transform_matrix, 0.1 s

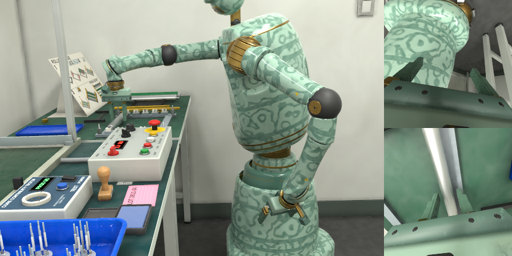R 625 -8 794, 0 0 -100, 100 0 0, 39. L 28 258 485, 23 -59 -77, 93 37 -1, 110. Base. Camera 216 1593 1165, 7 -97 -25, -100 -6 -4
right matrix: 0.002 1.000 0.001 0.625 1.000 -0.002 -0.002 -0.008 -0.002 0.001 -1.000 0.794; gripper: 0.039
left matrix: -0.292 0.929 0.228 0.028 0.718 0.370 -0.590 0.258 -0.632 -0.009 -0.775 0.485; gripper: 0.110
base: 0.000 0.000 0.000

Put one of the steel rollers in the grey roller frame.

right matrix: 0.004 1.000 0.000 0.625 1.000 -0.004 0.000 -0.008 0.000 0.000 -1.000 0.794; gripper: 0.035
left matrix: -0.292 0.929 0.228 0.028 0.718 0.370 -0.589 0.258 -0.632 -0.008 -0.775 0.485
